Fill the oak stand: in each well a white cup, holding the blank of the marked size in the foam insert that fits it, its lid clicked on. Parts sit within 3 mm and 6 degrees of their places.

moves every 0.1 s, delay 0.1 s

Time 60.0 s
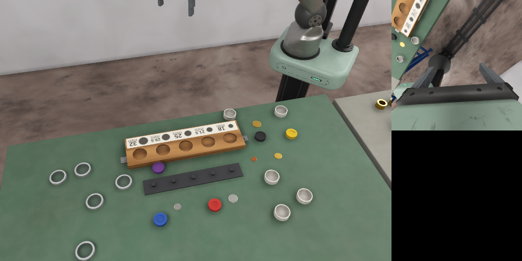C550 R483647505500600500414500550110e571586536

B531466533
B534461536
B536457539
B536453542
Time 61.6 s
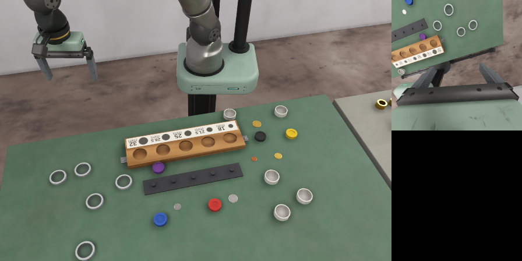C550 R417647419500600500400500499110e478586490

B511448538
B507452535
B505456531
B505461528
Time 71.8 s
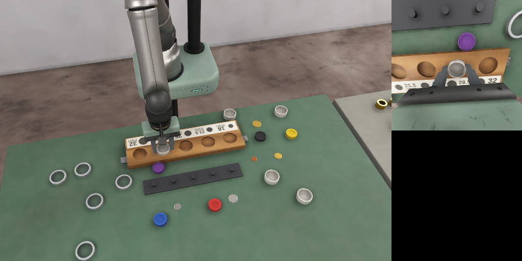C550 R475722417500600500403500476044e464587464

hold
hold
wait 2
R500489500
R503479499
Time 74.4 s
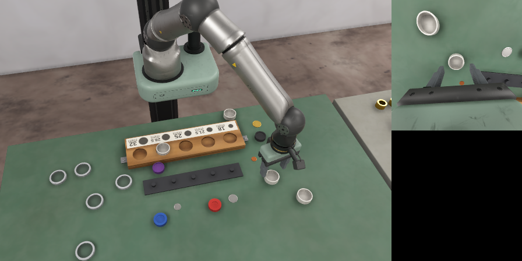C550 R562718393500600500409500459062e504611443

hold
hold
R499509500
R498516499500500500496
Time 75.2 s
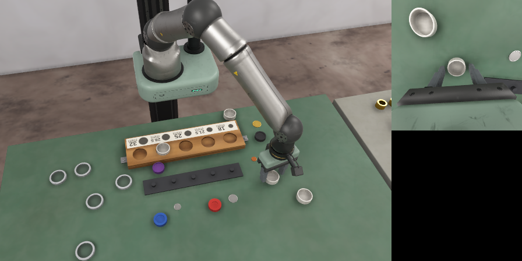C550 R563725393500600500409500459058e506614441

hold
R500499500500500500460
R500500500500500500460
R500500500500500500460
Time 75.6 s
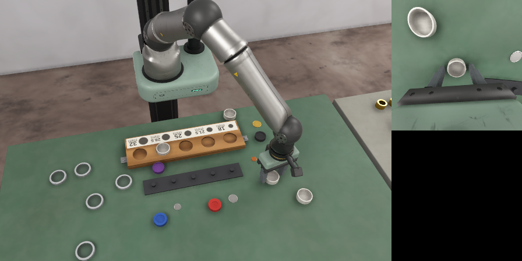C550 R563725393500600500409500459047e506615440

R500500500500500500490
R500498500500500500490
R500490500500500500490e494496500
R499480501e491491504
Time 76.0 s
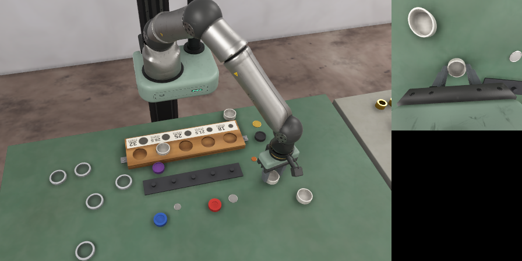C550 R563724393500600500409500459045e506614441

R493472508500499500500
R487469517
R478475527501498500500
R470485535501498500500
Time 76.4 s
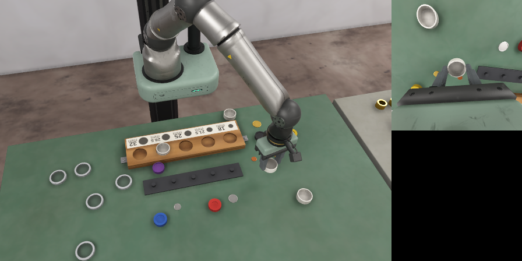C550 R558712398500600499409500458045e501606445

R467493540500498500500
R466498541500497500500
R466501541501497501500
R467503540501498501500
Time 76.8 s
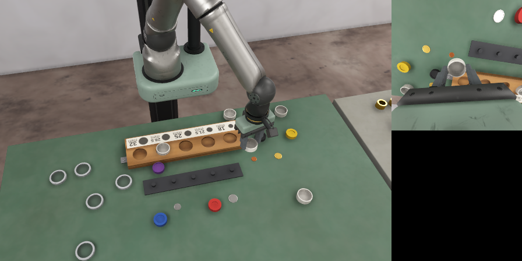C550 R544710415501600499411500454045e491593458

R471506535501498500500
R477510528
R486515516
R495516506
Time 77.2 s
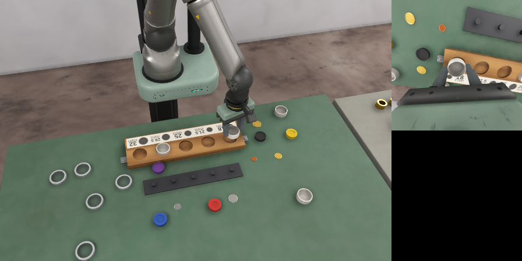C550 R532713429501600500412501452045e485587467

R500511501
hold
hold
hold
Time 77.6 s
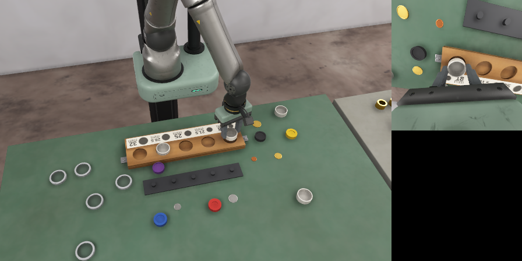C550 R531717430500600501412501452045e487588465

R500504499
R499508499
R500509500
R500508501
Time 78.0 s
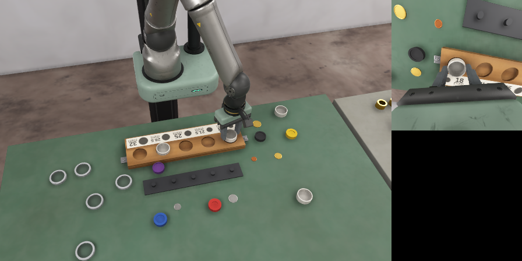C550 R531719430500600501412501452045e487589464

R500506500
R500504499
hold
R500500500500500500510
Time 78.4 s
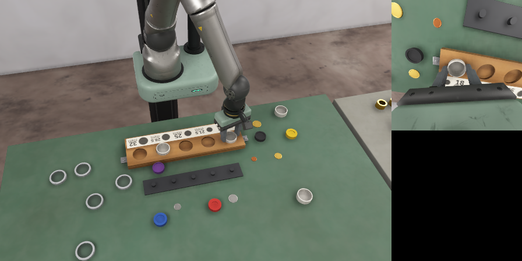C550 R531722430500600501412501452045e488590462

hold
hold
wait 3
R500491500
R502481502500499500500
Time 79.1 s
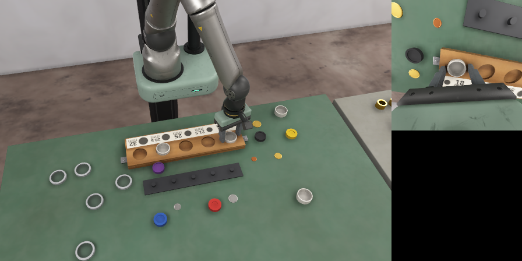C550 R531721430500600501412501452055e488590462

R513480509499496500500
R525484517500493500507
R534490523500492500500
R539495527500490500500
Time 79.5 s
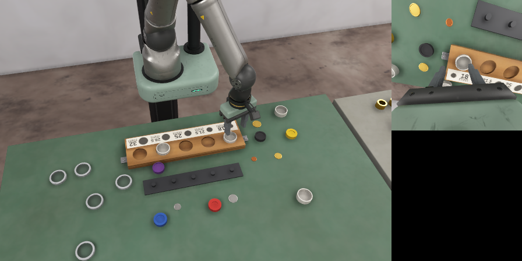C550 R537714434500600500415500447062e488587468

R542498528500489501500
R542500528500489500500e520507497
R541500529500490500500
R541500528500490500500
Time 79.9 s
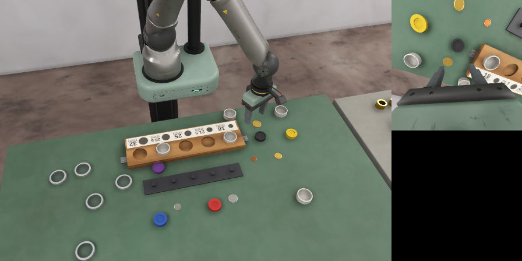C550 R555712446500600500424500434062e496589469

R541501528500489500500
R540503527500490499500
R536506524500491499500
R529510520500492500500
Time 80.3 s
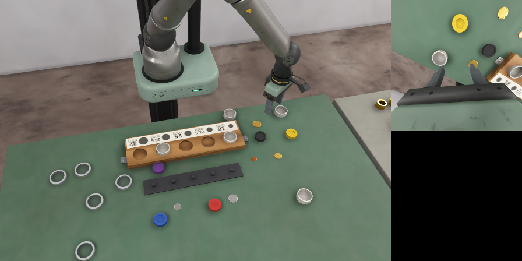C550 R573713458500600500436499423062e507593469

R518513513
R509514506
R503509502
hold
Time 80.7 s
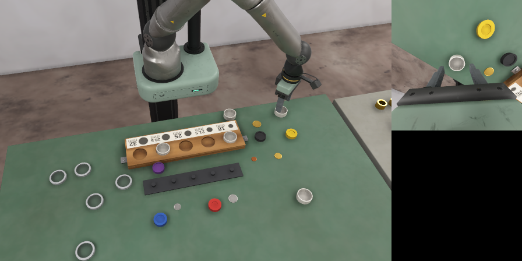C550 R582718465499600500441499419062e516598468

hold
hold
R499507499
R498514498500500500496
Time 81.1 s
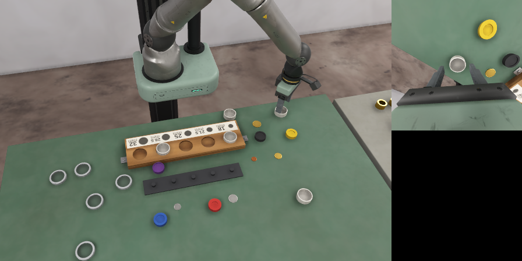C550 R582719465500600500441499419062e516598468

R498514498
R499510500
R500506500
hold
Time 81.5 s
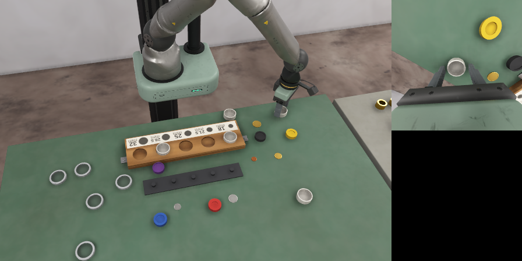C550 R581725464499600500441499419058e519601467

hold
R500499500500500500460
R500500500500500500460
R500500500500500500460
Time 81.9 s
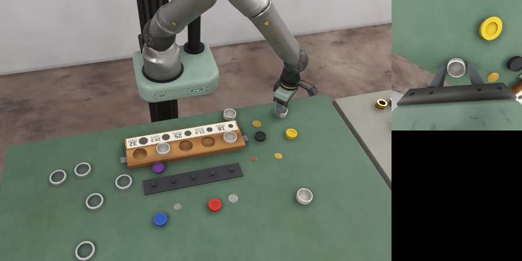C550 R582725464499600500441499419045e519601467

R500500500500500500490
R500499500500500500490
R500490500500500500490
R499480500
R492473496500501500500
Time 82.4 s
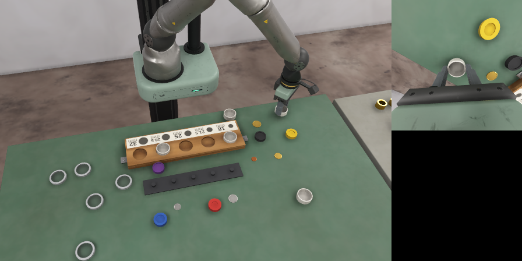C550 R582722464500600500441499419044e518600467

R484471491500503500500
R472476484500504500500
R462484479501504500500
R457492476501505500500
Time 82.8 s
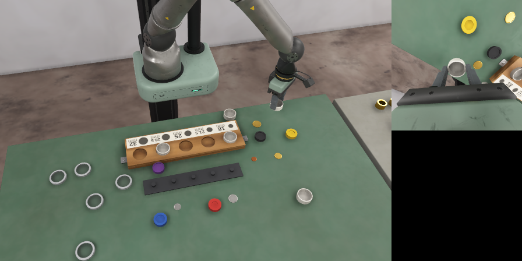C550 R572711459500600500438500422044e508592470

R456498475500505500500e471489500
R456500475500505501500e473491500
R457500475500505501500e476492502
R457500476500505500500
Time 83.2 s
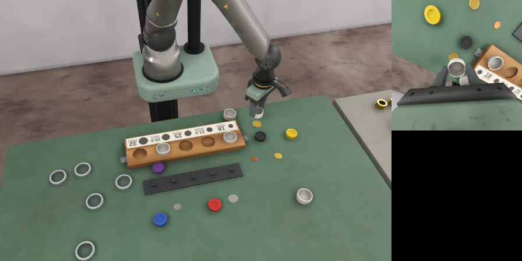C550 R553709448500600500432500427044e494587471

R456500476500505500500
R456500475500505500500
R456500475500505501500
R456501475500505501500
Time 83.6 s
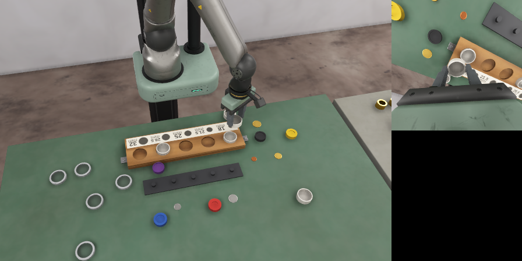C550 R533709437500600500426501432044e484584472

R458503476500505500500
R463507479500504500500
R470511484500503500500
R483514490
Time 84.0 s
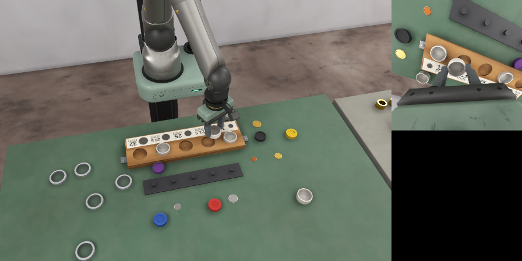C550 R515712427500600501422501437044e477584471

R494515496499501501500
R499510499
R500503501500500500500
hold
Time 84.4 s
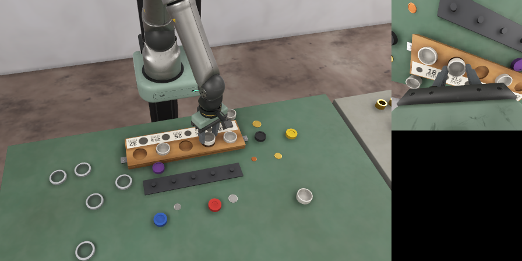C550 R512717425500600500421500439044e477586467

hold
R501505500
R501509500
R501510500
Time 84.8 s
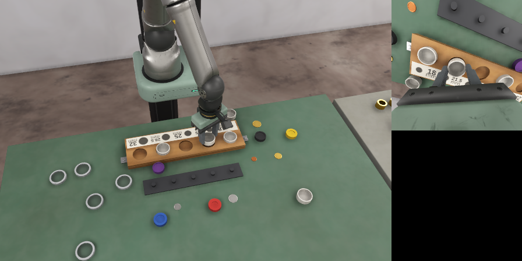C550 R513718425500600500421500438044e477586466

R500508500
R500506500
R501505500
hold
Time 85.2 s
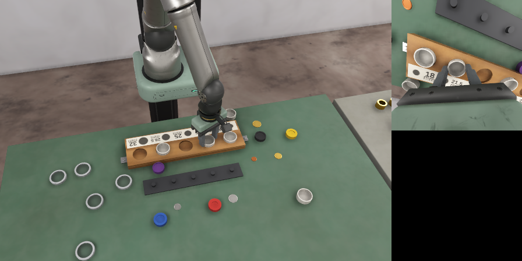C550 R513721426500600500421500439044e478588463

R501501500500500500510
hold
hold
hold
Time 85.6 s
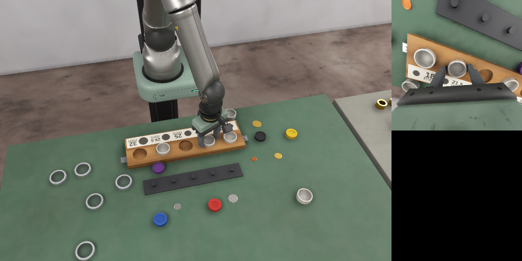C550 R513722426500600500421500439054e479588463

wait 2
R500490500
R501481503
R508479514
R515483526500500500508
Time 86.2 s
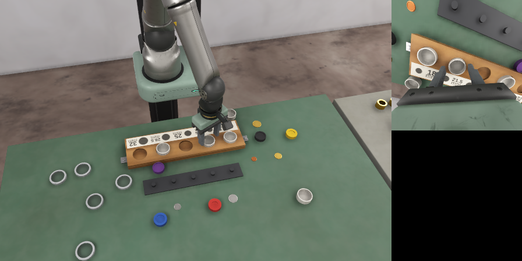C550 R513717426500600500421500438054e478586466

R522490536
R525495542
R526499544500499500500
R525503543
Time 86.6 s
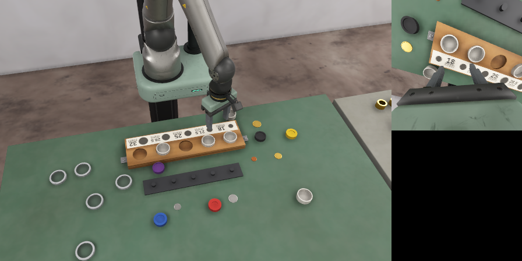C550 R522712441500600500421500439062e480582477

R523506538
R518509531
R511513520
R506515509
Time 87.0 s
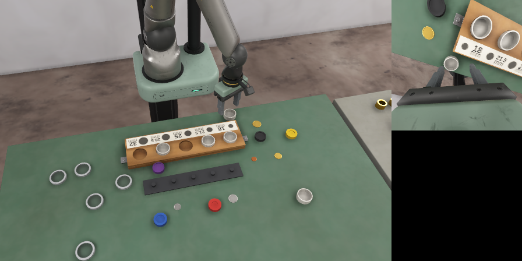C550 R532715458500600500422499438062e486581481

R503510503
hold
hold
hold
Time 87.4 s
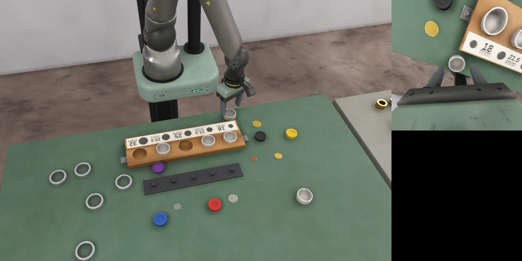C550 R533719460500600500422500438062e490583478

R500507499
R500514499500500500496
R500515499
R500511500
